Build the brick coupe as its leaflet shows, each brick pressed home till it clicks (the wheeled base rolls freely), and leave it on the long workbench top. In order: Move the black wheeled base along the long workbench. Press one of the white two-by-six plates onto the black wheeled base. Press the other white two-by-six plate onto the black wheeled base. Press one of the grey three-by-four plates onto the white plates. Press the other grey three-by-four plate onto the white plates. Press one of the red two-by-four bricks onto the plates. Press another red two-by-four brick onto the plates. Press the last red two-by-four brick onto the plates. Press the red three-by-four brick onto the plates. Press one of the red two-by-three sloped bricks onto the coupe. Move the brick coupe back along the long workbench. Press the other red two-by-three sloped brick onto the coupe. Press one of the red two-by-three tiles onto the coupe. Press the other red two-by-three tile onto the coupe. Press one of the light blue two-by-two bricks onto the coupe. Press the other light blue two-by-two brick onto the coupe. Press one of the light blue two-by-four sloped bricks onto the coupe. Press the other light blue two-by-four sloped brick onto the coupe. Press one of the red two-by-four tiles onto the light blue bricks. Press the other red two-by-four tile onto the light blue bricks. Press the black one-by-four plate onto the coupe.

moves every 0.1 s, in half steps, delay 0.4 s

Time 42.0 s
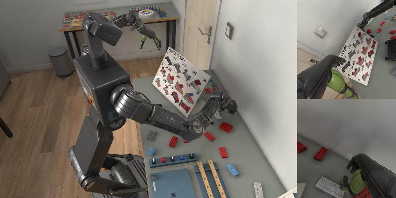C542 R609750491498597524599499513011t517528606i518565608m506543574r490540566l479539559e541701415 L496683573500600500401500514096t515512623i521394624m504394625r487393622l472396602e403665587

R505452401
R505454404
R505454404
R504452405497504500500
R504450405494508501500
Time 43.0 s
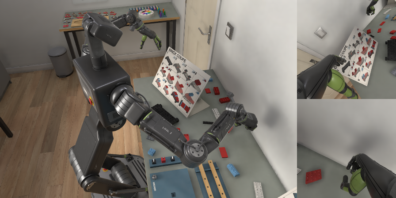C542 R613724437498598521600500509010t517529606i518565608m506543574r490540566l479539559e535683372 L496683573500600500401500514096t515512623i521394624m504394625r487393622l472396602e404665587

R505454411490512500500
R503454410490512500500
R503452410490512500500
R504452408492512501500
R506452406492512501500
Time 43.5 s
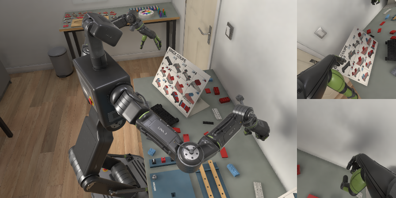C542 R614712412500599513600500497010t517529606i518565608m506543574r490540566l479539559e529672360 L496683573500600500401500514096t515512623i521394624m504394625r487393622l472396602e404665587

R507452405490510500500
R506462406492510501500
R502504418494506501500
R500550437497502500500
R499580464
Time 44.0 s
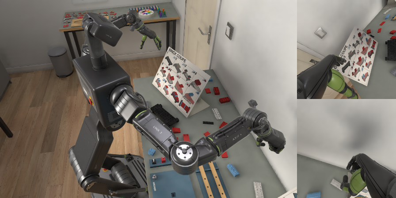C542 R616699386501600504599500486010t517529606i518565608m506543574r490540566l479539559e524662354 L496683573500600500401500514096t515512623i521394624m504394625r487393622l472396602e404665587

R498596489
R497602500
R496602502
R496602502
R494600501
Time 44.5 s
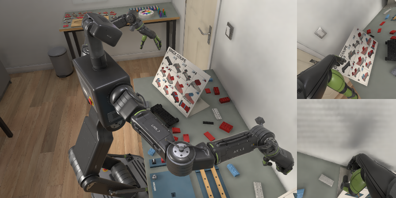C542 R617710369500600501598500483010t517529606i518565608m506543574r490540566l479539559e520658351 L496683572500600500401500514096t515512623i521394624m504394625r487393622l472396602e404665587

R494596501
R497586500
R497570500e512534517
R497548500
R499522502
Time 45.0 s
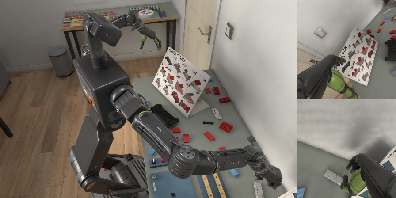C542 R617739369500600501598500483010t517529606i518565608m506543574r490540566l479539559e522665353 L496683573500600500401500514096t515512623i521394624m504394625r487393622l472396602e404665587

hold
hold
hold
hold
hold
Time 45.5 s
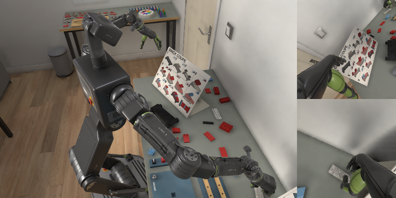C542 R617753370500600501598500483010t517529606i518565608m506543574r490540566l479539559e525674357 L496683573500600500401500514096t515512623i521394624m504394625r487393622l472396602e404665587

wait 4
R500510500
R503526500498500499500
R503536500
R502538501
R499532502
R497522500
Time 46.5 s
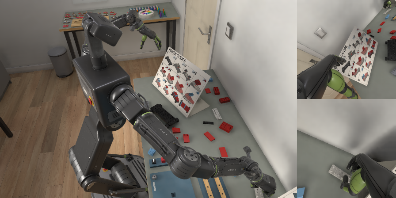C542 R617755369500600501598500482010t517529606i518565608m506543574r490540566l479539559e525674357 L496683573500600500401500514096t515512623i521394624m504394625r487393622l472396602e404665587

R497510500
hold
R497500500i500501500
hold
Rt500505500i500496500
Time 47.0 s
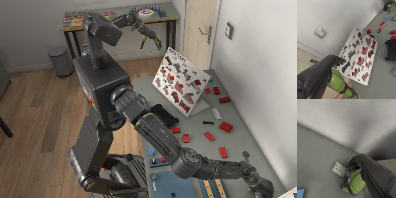C542 R618764369501600500598500482010t517529606i518564607m506543574r490540566l479539559e526681361 L496683573500600500401500514096t515512623i521394624m504394625r487393622l472396602e404665587

Ri500496501
Rt500499500i500496501
Rt500501499i500499499
Rt501504498i501497498m500500498r500500498l500501498
Rt501507497i501496497m500500497r500500497l501500497
Ri501496498m500500497r500500497l501500497
R497494500t501507498i501494498m500500497r500500497l501500498
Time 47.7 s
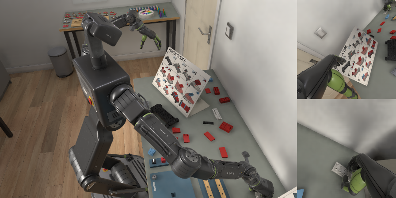C542 R618764369501600500598499482008t517529607i518562608m506543574r490540566l479539559e527681361 L496683573500600500401500514096t515512623i521394624m504394625r487393622l472396602e404665587

R496472502500498500500m500500497r500500497l500500498
R492448507500496500500t501505498i501495498m500500497r500500497l500500498
R475436526500492500500t500503499i500497499m500500497r500500497l500500498
R453438549500488500500i500498499m500500497r500501498l500501498
R440450565500486500500m500501498l500501499
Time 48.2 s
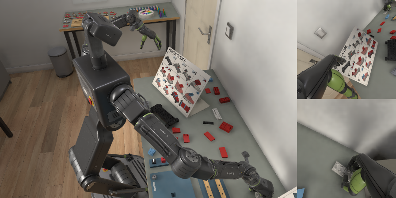C542 R618763370500600500599500483007t517531606i518563607m506543570r490540562l479539556e526681361 L496683573500600500401500514096t515512623i521394624m504394625r487393622l472396602e404665587

R435466576500484500500t501503498i501497498r499502499
R431480581500484500500t501504498i501496498m500501499l500501499
R430488580502486501500t501505498m500500498r500501499
R427494580502484501500i501495498m500500498r500501498l500501499
R427498580500484500500t501506497i501494498l500501499
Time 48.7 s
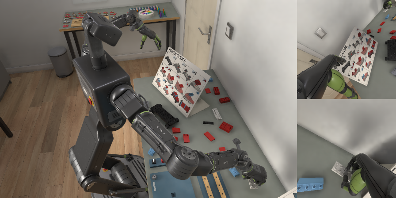C542 R608749381501600500600499493007t517531607i518563608m506544566r490541558l479540553e522667353 L496683573500600500401500514096t515512623i521394624m504394625r487393622l472396602e404665587

R424498580499486502500
R426498582500486503500
R428498581500484500500m500501499
R428498581500484500500
R430500580502484501500
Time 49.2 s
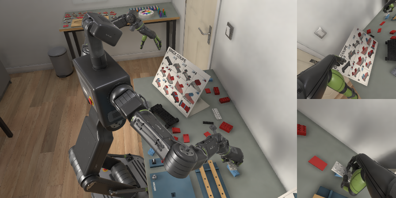C542 R589747403501600499600499507007t518531607i518562608m506544563r490543556l478542551e520661351 L496683573500600500401500514096t515512623i521394624m504394625r487393622l472396602e404665587

R431500578500484500500
R428502578500486500500t500505498i501495497
R427500580500486500500t499503499i500497498
R428498578500484500500t499502499m500499502r500500501l501499501e515564534
R428498578500484500500t500502499m500499503r500499502e517566543
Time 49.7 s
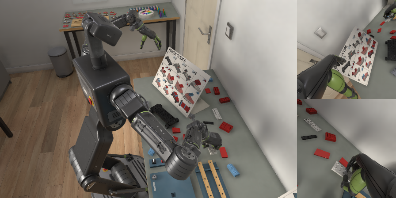C542 R569747425501600499598499522008t518531606i518563608m506545563r490543556l478542551e521667353 L496683573500600500401500514096t515512623i521394624m504394625r487393622l472396602e404665587

R428498578500484500500m500499503l501499502
R426498577500484500500
R428498576500486500500
R429500577500486500500
R428500581500484500500
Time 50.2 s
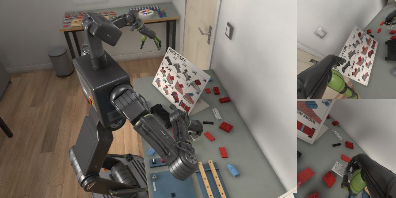C542 R549747448501600499594499535007t517531607i518563607m506544565r490542558l479541552e525685361 L496683573500600500401500514096t515512623i521394624m504394625r487393622l472396602e404665587

R427498583500484500500e500566596
R428500581500484500500e498556599
R427502580500484500500e489552597
R427504573500486500500e483546592
R435508566502488501500e480536580
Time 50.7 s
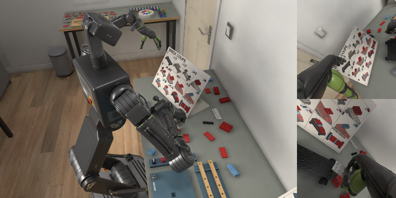C542 R529748470501600499587499549007t518531607i518562607m506544566r490542558l479541553e526707381 L496683573500600500401500514096t515512623i521394624m504394625r487393622l472396602e404665587

R455518546502490501500e481522551
R477524523e486512522
R491518506e494506505
hold
hold
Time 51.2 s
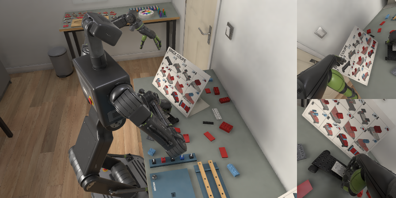C542 R511749490501600500580499560007t518531607i518562607m506544566r490542558l479541553e522720406 L495683573500600500401500514096t515512623i521394624m504394625r487393622l472396602e404665587

hold
hold
hold
hold
R501500496
hold
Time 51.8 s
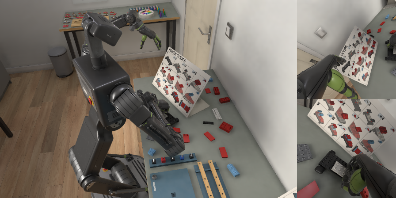C542 R509753492501600500579499561007t518531607i518562607m506544566r490542558l479541553e521722409 L496683573500600500401500514096t515512623i521394624m504394625r487393622l472396602e404665587

hold
hold
R504504495499498492500
R506506492497496488500
R505504494499498492500
hold
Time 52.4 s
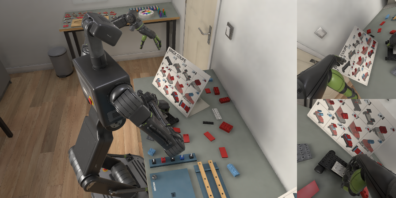C542 R509753492501600500579499561007t518531607i518562607m506544566r490542558l479541553e521722409 L496683573500600500401500514096t515512623i521394624m504394625r487393622l472396602e404665587

hold
hold
hold
R497498498
R497498498500502500500
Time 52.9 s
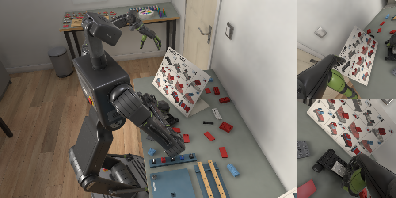C542 R511754491507600499578495562007t518531607i518562607m506544566r490542558l479541553e521722408 L495683573500600500401500514096t515512623i521394624m504394625r487393622l472396602e404665587

R498500499
R498502499
R498504499
R501504498
R502504497t500503499m500500501r500500501
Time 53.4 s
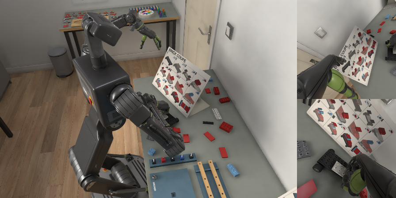C542 R510754491507600499579495561007t518531607i518562607m506544566r490542558l479541553e521722409 L496683573500600500401500514096t515512623i521394624m504394625r487393622l472396602e404665587

R500498497
Rt500504498i501496498m500500499r500500499l500500499
Rr500501498
Rm500500498
Rl500501499
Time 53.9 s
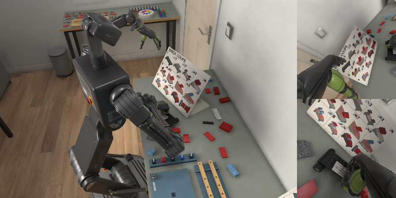C542 R510755491507600499579495561007t517531606i518563607m506544566r490542559l479541553e520722408 L495683573500600500401500514096t515512623i521394624m504394625r487393622l472396602e404665587

hold
R501498498t500503499i501497499
R502498497t500501500i500499500l500499500
Rt500499500i500501500
Rt500497500i500503500
hold
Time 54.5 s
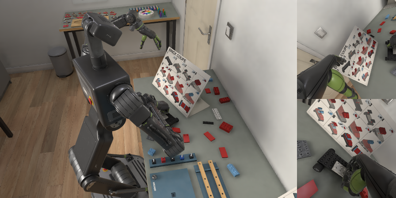C542 R510755492507600499579495561007t517531606i518563607m506544565r490543557l478542552e520722409 L496683573500600500401500514096t515512623i521394624m504394625r487393622l472396602e404665587

Ri499502500m500499504r500500502l500500502
R500496497m500500506r500500504l500499503
R500492497m500500506r500498506
R501490498m500500505r500499504l501498503
R500492500m500500504l501498503
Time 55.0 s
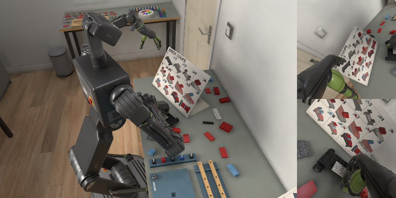C542 R510755492507600499579495561011t517528607i518565607m506544565r490543557l478541552e520722408 L496683573500600500401500514096t515512623i521394624m504394625r487393622l472396602e404665587

Rr500500502
Rr500499503l501500502
Rr500500502
Rt500505500i500495501r500499501l500501502
hold
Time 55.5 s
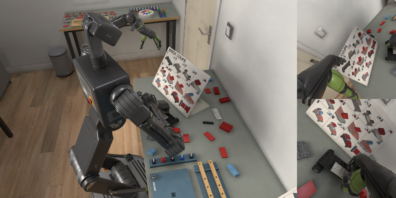C542 R510753492507600499579495561012t517528607i517566607m506543573r490541563l479538557e521722409 L496683573500600500401500514096t515512623i521394624m504394625r487393622l472396602e404665587

Ri501495500
Rt500502500i501494500
hold
Rt500502500i500497500
Rt500503500i500499499
Rt500503500
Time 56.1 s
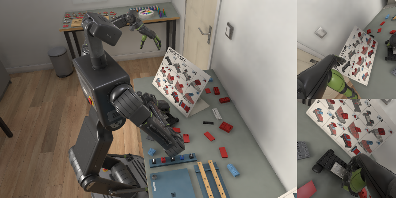C542 R510753492507600499579495561005t517532607i518561608m506544574r490540566l479539560e520722409 L495683573500600500401500514096t515512623i521394624m504394625r487393622l472396602e404665587

Rt500499499i500498499
Rt501503497i501495497m500500498r500501498l500501498
Rt500501499i500498499m499500500r499500500l500501500
R500498497496500505500t501505498i501497498m500500498r500500498l500500498
R500500497494500508500t500500502i500503502m500500502r500500501l500500501
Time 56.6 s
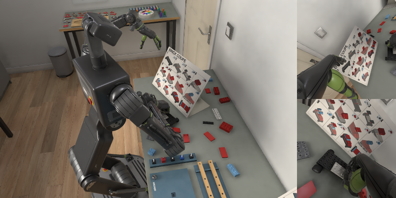C542 R510753492507600499579495561000t517536607i519557608m506544574r490540566l479539560e520722409 L495683573500600500401500514096t515512623i521394624m504394625r487393622l472396602e404665587

R500504497i499503502
R500508497499500502500
R500510497
R501514496
R501518496i499502502
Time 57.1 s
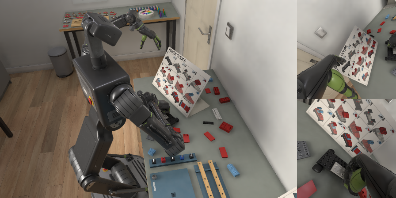C542 R510753492504600496579499561000t518539605i519554606m506543573r490540565l478539558e521722410 L495683573500600500401500514096t515512623i521394624m504394625r487393622l472396602e404665587

R501522496i499503502
R499526494i499503503
R500528493i499503503
R500532493t500501500i500499501m500500498r500500499l501500499
R500538493t501504499i501496500m500500497r500500497l501500497
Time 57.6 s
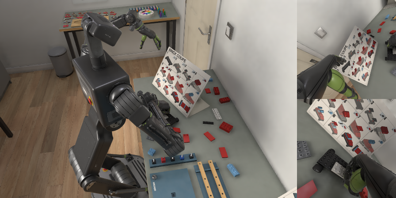C542 R510754492504600497579499561000t518538605i519555606m506543575r490540566l478539560e520722409 L495683573500600500401500514096t515512623i521394624m504394625r487393622l472396602e404665587

R499538492t501507498i501493498m500500497
R496540489t501506499m500500497r500500497l501500497
R497542488t501507499m500500497r500500497
R498548486i501494501m500500497r500500497l500500498
R501500498500500500500t501508498i501493500m500500497r500500497l500500498
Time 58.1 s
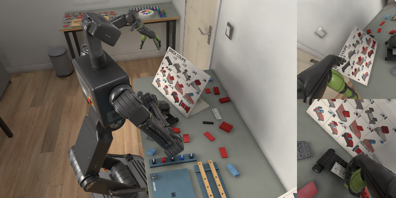C542 R511756493504600498579498561000t518541602i520553603m506543573r490540565l479539558e520722409 L495683573500600500401500514096t515512623i521394624m504394625r487393622l472396602e404665587

R503500500t501508499m500500497l500500498
R503506502t501508497i501492498m500500497r500501497l500501498
Rt501509496m500500497l500501498
R499506494500500500500i500493497m500500497
Rm500501498r499501499l500501499
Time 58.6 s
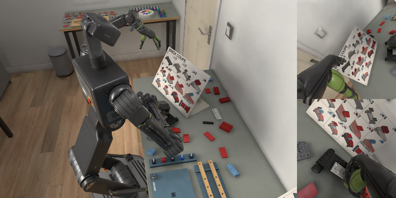C542 R510755493504600499579497561000t518542603i520553604m506544568r490540560l479540554e520723409 L495683573500600500401500514096t515512623i521394624m504394625r487393622l472396602e404665587

R498508496t500505498i497498499m500501498r499501499l500501499
R500514497t500502500i496500501m500501499
R501520496t500500501i497501502r500501499
R500524493t501499501i499501502m500500501
R500530493492500507500t501499502i499502503m500500502r500501501l501500501
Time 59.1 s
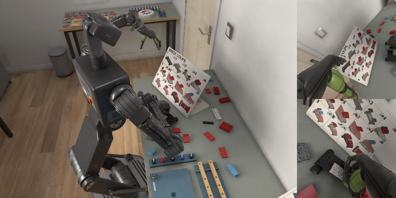C542 R511755494504600500579497561000t519542604i523551605m506544563r490541557l478541552e520723409 L495683573500600500401500514096t515512623i521394624m504394625r487393622l472396602e404665587

R502532494482500517500m500499503r500500502l501499502
R500532493480502520500t501501502i499500503
R502532491486502512500t501505501i500498502m500500501
R500534490496500499500t502508499i501495501m500501499
R500534487505500484500t502509499i501494501r500501499l500501499
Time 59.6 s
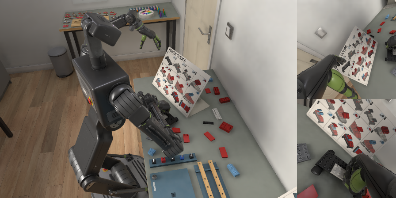C542 R511756494503600501579498561000t517541602i520552603m506545563r490542556l478542551e519723409 L495683573500600500401500514096t515512623i521394624m504394625r487393622l472396602e404665587

R497534488511500476500t501509499i500493500m500500498r500501498
R495534486515500474500l500501498
R497534488511498478500m500500499
R498536489503498490500i501493500
R499538492494500501500t500495505i499503505m500499508r500498507l501498506
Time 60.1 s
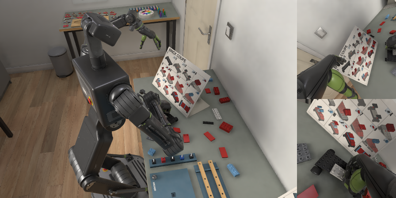C542 R511756495500600498579501561000t518541601i521552602m506545564r490542558l479541553e519723410 L495683573500600500401500514096t515512623i521394624m504394625r487393622l472396602e404665587

R503500500500500500500t500494506
Rt500493506m500500506
Rt500493505m500500502r500500502
Rt500495504i500501500m500500502r500500502l500500502
Rm500500502r500500502
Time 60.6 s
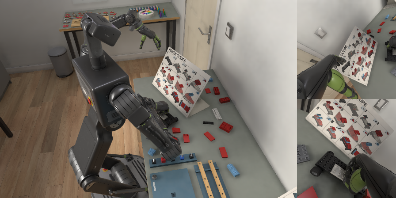C542 R511756495513599509578485561000t517542602i520554603m506544565r490542558l479541552e517724406 L495683573500600500401500514096t515512623i521394624m504394625r487393622l472396602e404665587

Rm500500502
R501502496t500494505m500500502r500499501l500499501
R501498496t499494505r500499501
R500498497
hold
